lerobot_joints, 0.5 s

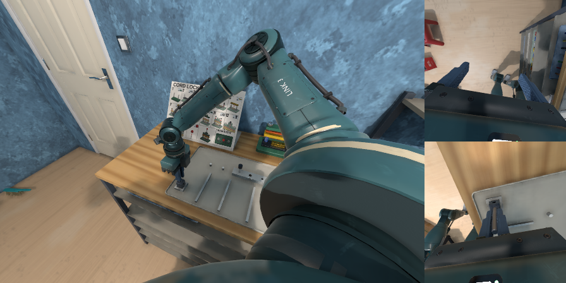R joints -65 147 36 101 108 -48 25, 459 -222 891, 1 1 -100, 44 -90 0, 10. L joints 98 75 -79 129 94 -99 63, 365 301 1076, 17 3 -99, 17 -99 0, 110. Torso joints 416. Base. Head -42 38. Camera 94 -58 1357, 58 -53 -62, -67 -74 0
{"right_j1.pos": -64.5, "right_j2.pos": 146.6, "right_j3.pos": 35.6, "right_j4.pos": 101.3, "right_j5.pos": 108.1, "right_j6.pos": -48.5, "right_j7.pos": 24.7, "right_grip.pos": 9, "left_j1.pos": 97.5, "left_j2.pos": 74.8, "left_j3.pos": -78.6, "left_j4.pos": 128.6, "left_j5.pos": 94.3, "left_j6.pos": -98.9, "left_j7.pos": 63.5, "left_grip.pos": 100, "t1.pos": 416.2, "forward.pos": 0.0, "left.pos": 0.0, "turn_left.pos": 0.0, "pan.pos": -42.0, "tilt.pos": 38.1}

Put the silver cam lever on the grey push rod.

{"right_j1.pos": -58.0, "right_j2.pos": 143.9, "right_j3.pos": 37.0, "right_j4.pos": 103.7, "right_j5.pos": 111.5, "right_j6.pos": -54.2, "right_j7.pos": 22.5, "right_grip.pos": 0, "left_j1.pos": 97.5, "left_j2.pos": 74.9, "left_j3.pos": -78.6, "left_j4.pos": 128.6, "left_j5.pos": 94.3, "left_j6.pos": -98.9, "left_j7.pos": 63.5, "left_grip.pos": 100, "t1.pos": 416.3, "forward.pos": 0.0, "left.pos": 0.0, "turn_left.pos": 0.0, "pan.pos": -41.9, "tilt.pos": 38.1}
